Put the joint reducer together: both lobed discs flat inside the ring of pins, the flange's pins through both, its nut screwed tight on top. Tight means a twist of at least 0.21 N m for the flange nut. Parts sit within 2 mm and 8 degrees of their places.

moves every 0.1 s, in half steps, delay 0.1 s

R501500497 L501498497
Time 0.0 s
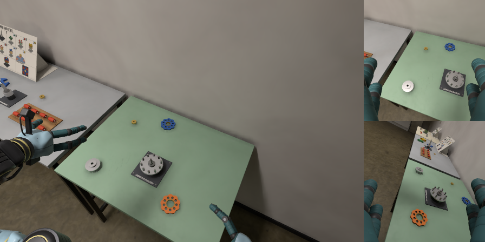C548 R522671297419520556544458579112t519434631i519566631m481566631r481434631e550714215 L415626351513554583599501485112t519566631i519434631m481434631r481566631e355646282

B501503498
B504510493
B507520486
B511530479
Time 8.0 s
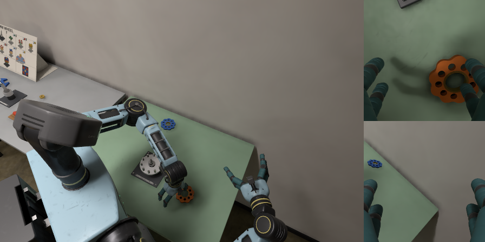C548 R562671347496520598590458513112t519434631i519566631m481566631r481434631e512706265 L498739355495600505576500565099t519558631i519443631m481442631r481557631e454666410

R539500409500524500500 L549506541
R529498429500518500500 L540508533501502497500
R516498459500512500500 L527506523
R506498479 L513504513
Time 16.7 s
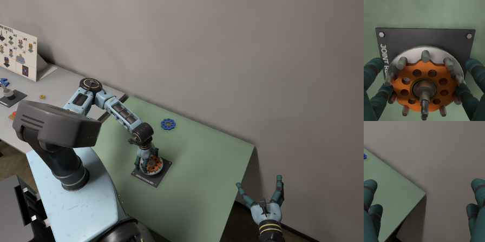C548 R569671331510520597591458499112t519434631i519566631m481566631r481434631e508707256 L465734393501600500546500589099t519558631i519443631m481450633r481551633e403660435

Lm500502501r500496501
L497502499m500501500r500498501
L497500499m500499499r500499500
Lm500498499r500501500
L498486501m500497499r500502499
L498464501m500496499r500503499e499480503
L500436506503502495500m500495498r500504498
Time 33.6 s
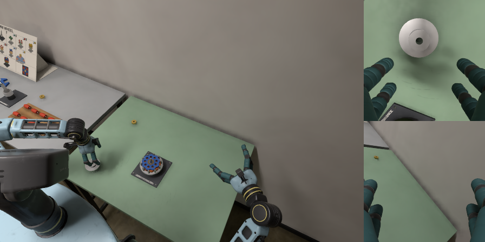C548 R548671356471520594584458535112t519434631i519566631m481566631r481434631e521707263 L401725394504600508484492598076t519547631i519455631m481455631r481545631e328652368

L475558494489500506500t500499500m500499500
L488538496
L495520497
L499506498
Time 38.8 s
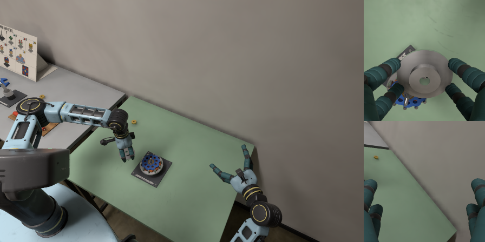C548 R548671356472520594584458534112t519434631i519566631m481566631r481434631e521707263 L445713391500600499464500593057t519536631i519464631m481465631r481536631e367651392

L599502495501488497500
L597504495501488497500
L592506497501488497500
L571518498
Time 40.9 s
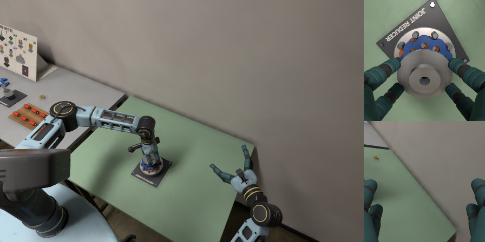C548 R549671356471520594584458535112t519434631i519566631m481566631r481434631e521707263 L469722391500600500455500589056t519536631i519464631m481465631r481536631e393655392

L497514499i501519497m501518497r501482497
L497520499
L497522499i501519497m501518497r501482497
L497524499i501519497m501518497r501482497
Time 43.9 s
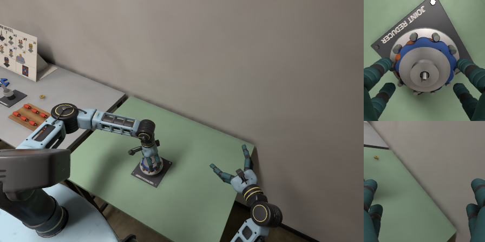C548 R549671356471520594584458535112t519434631i519566631m481566631r481434631e521707263 L469726391502600501456500590079t519547631i519452631m481453631r481548631e393657392

L477440514524494471500
L466442526526490470500
L451442542525484473500e411472500
L440442556523478475500
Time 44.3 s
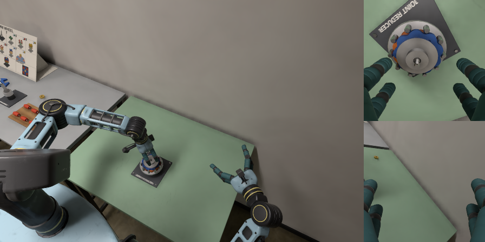C548 R548671356471520594584458535112t519434631i519566631m481566631r481434631e521707263 L467716393515598513453496588079t519547631i519452631m481453631r481548631e382653393

L435444564520476477500
L440450560518478479500
L449460549514482485500
L465472533510488491500
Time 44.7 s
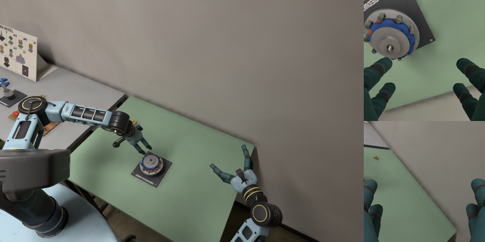C548 R548671356471520594584458535112t519434631i519566631m481566631r481434631e521707263 L458707403526593527442493581079t519547631i519452631m481453631r481548631e367650392

hold
L492494507504496499500
L496498501502498499500
hold
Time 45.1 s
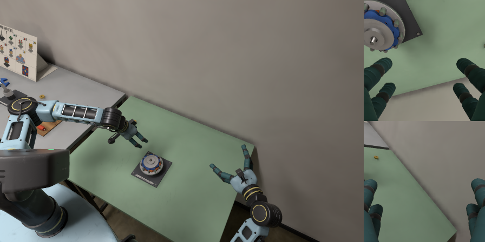C548 R548671356471520594584458535112t519434631i519566631m481566631r481434631e521707263 L453704407528590532437492578079t519547631i519452631m481453631r481548631e361649390

hold
B501500500
B508501500
B520503500
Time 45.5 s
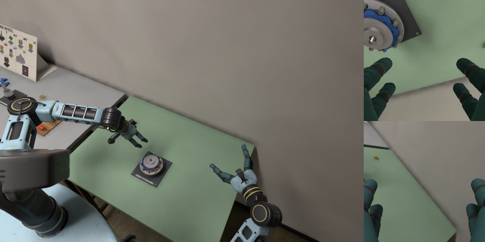C548 R548671356472520594584458535112t519434631i519566631m481566631r481434631e521707263 L453704408528590533437492577079t519547631i519452631m481453631r481548631e361649390

B533504501
B542505501
L503504508 B546506501
B543506500
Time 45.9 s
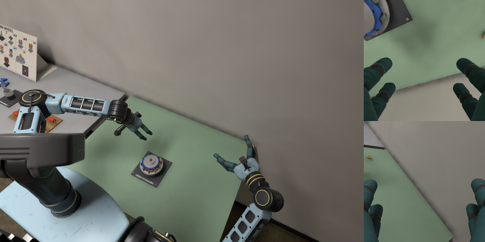C548 R554671370471520594584458535112t519434631i519566631m481566631r481434631e526707274 L459704421528590533437492577079t519547631i519452631m481453631r481548631e366649401

B534504501
B521502501
hold
hold
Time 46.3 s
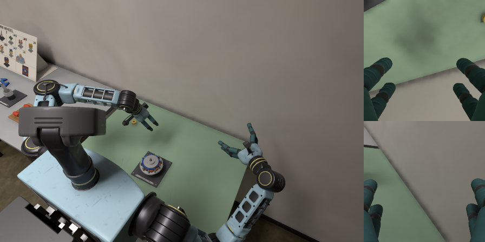C548 R559671382471520594584458535112t519434631i519566631m481566631r481434631e531707288 L464704433528590532437492577079t519547631i519452631m481453631r481548631e371649414

hold
hold
hold
hold
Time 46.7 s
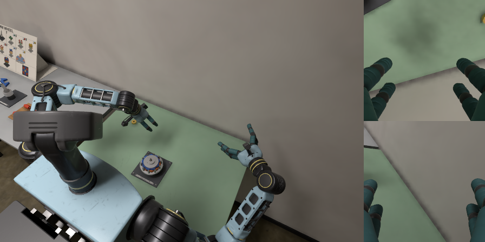C548 R559671381471520594584458535112t519434631i519566631m481566631r481434631e532707288 L463704432528590533437492577079t519547631i519452631m481453631r481548631e371649415

hold
hold
hold
hold
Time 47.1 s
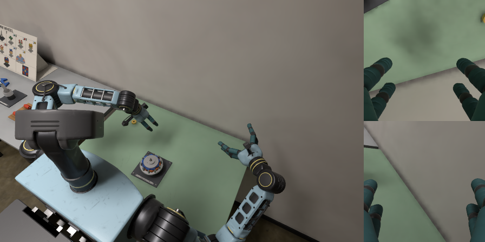C548 R559671381471520594584458535112t519434631i519566631m481566631r481434631e532707288 L463704432528590533437492577079t519547631i519452631m481453631r481548631e371649415

hold
L485508513500496500500t500490500i500509500m500509500r500491500
L469518527502490499500t500488500i500511500m500512500r500489500
L449532549502484499500t500488500i500511500r500489500
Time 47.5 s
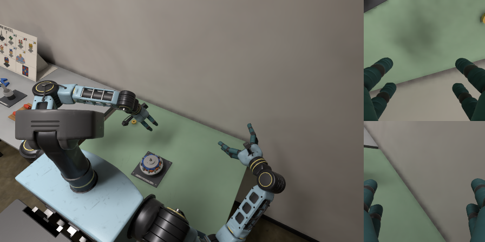C548 R559671381471520594584458535112t519434631i519566631m481566631r481434631e532707288 L463704433528590533436492576071t519543631i519455631m481456631r481545631e371649415

L433544564503480501500t500489500i500511500m500511500r500489500
L423552574499478503500t500495500i500510500m500505500r500490500
L420558577496478506500t500495500i500505500m500505500r500495500
L422562576487482511500t500499500i500501500m500501500r500499500
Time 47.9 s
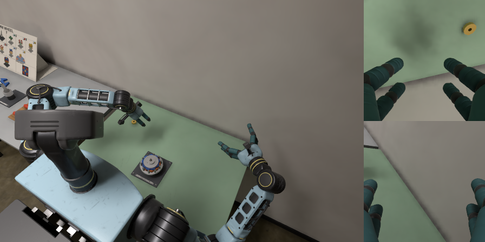C548 R559671381471520594584458535112t519434631i519566631m481566631r481434631e532707288 L453711444524590536428492569047t519531631i519468632m481466631r481532632e365652412

L427564573478486516500t500495499i500506499m500507499r500494499
L435562566470490518500t500499500i500502500m500504500r500498500e520506508
L445560558465494520500t500495499i500509498m500508498r500491498
L452558552463496521500t500501500i500499500m500501500r500501500
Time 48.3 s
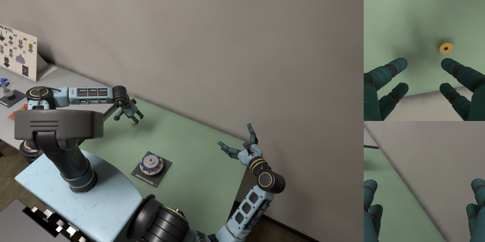C548 R559671381471520594584458535112t519434631i519566631m481566631r481434631e532707288 L441722455514596525424494565041t519528631i519471631m481471631r481529631e364654412

L458558545463498521500i500499500m500499500r500501500
L466560537468500517500
L473562528475500513500
L482560516484500509500
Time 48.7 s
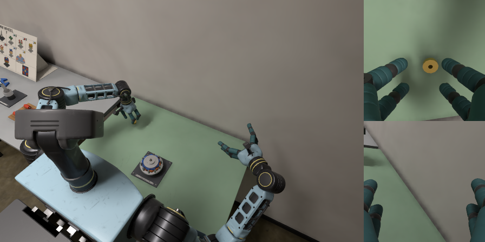C548 R559671381471520594584458535112t519434631i519566631m481566631r481434631e532707288 L435732462503600505424499565041t519529631i519472631m481471631r481529631e372656414

L490552508
L494534502
L497516499500500500500
L497506499
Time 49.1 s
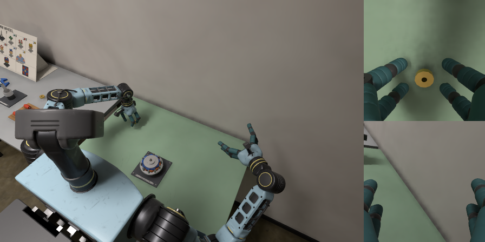C548 R559671381471520594584458535112t519434631i519566631m481566631r481434631e531707288 L433740464500600500424500565041t519529631i519471631m481471631r481529631e378660415

L499500498
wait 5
L501498497
hold
hold
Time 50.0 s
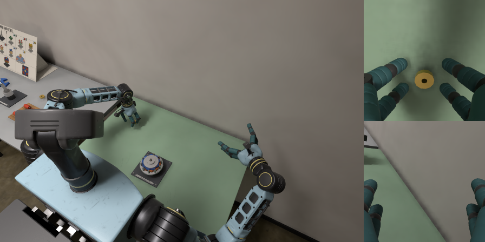C548 R559671381471520594584458535112t519434631i519566631m481566631r481434631e531707288 L433740464500600500424500565041t519529631i519471631m481471631r481529631e378661415

L499508498
L497516497
L497524497
L497524499t500495500i500506500m500506500r500494500
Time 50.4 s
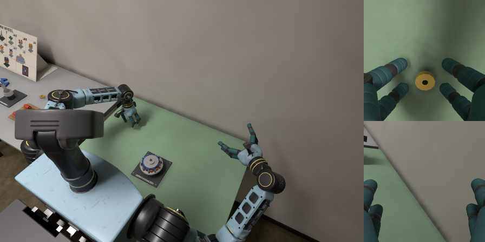C548 R559671381471520594584458535112t519434631i519566631m481566631r481434631e531707288 L433742464500600500424500565041t519529631i519471631m481471631r481529631e378661415

L499520498t500489500i500512500m500512500r500488500
L499512498t500489500i500512500r500488500
Lt500489500i500511500m500511500r500489500
Lt500500499i500503499m500503499r500496499
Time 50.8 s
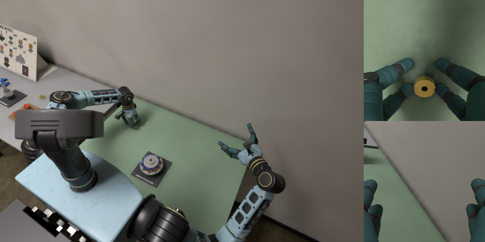C548 R559671381471520594584458535112t519434631i519566631m481566631r481434631e532707288 L433745464500600500424500565022t519519631i519481631m481479631r481521632e379663415

Lt500499499i500505497m500508497r500492497
Lt500498498i500507496m500511495r500488495
hold
Lm500511496
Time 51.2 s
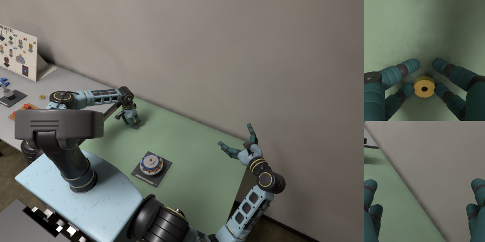C548 R559671381471520594584458535112t519434631i519566631m481566631r481434631e531707288 L433745464500600500424500565012t519516629i519488628m481480631r481520631e379663415

hold
hold
L499490498
L499478498
L499460498
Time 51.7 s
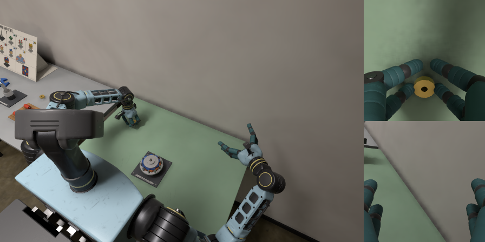C548 R559671381471520594584458535112t519434631i519566631m481566631r481434631e531707288 L433744464500600500424500565008t519514629i519491627m481480630r481520631e379663415

L497444497
L497438497
L499440498
L499458498
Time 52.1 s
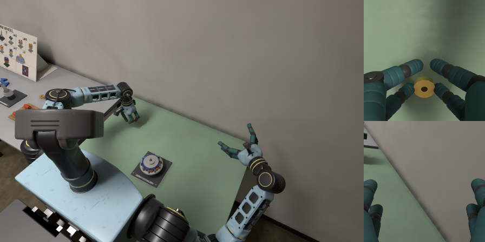C548 R559671381471520594584458535112t519434631i519566631m481566631r481434631e531707288 L433736464500600500424500565007t519514629i519491627m481480630r481520631e377660415

hold
hold
hold
hold
hold
